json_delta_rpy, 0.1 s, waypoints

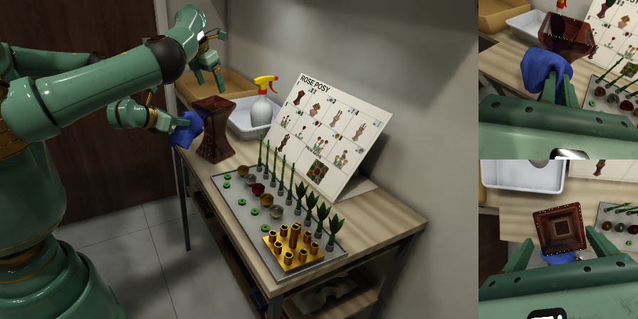R 650 -45 1070, 34 4 -94, 9 -100 -1, 94. L 535 -51 970, 91 8 -41, 9 -100 0, 11. Base. Camera 102 -850 1393, 54 65 -53, 77 -64 1

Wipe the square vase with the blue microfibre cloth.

{"right": {"position": {"x": 7.5, "y": -0.7, "z": -30.7}}, "left": {"position": {"x": -0.1, "y": 0.0, "z": 0.2}, "rotation": {"roll": -0.1, "pitch": 0.0, "yaw": 0.2}, "grip": 0.07}, "base": {"forward": -0.2, "left": -0.5, "turn_left": 0.0}}
